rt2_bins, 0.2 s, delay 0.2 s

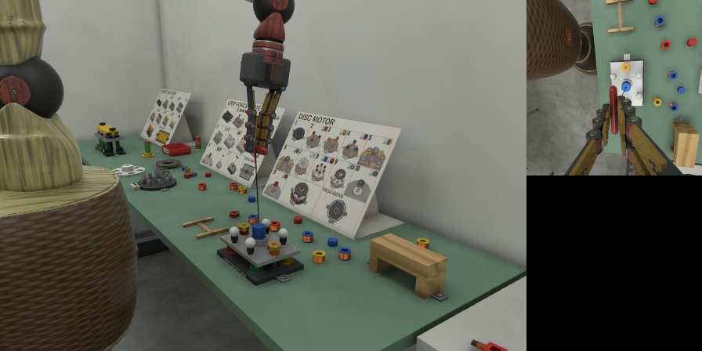R 445 -150 269, -19 -6 -98, 97 12 -20, 11. Base. Camera 98 -934 449, 40 87 -28, 91 -42 -1

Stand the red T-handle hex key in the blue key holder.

0 128 128 122 128 128 128 255 128 128 128
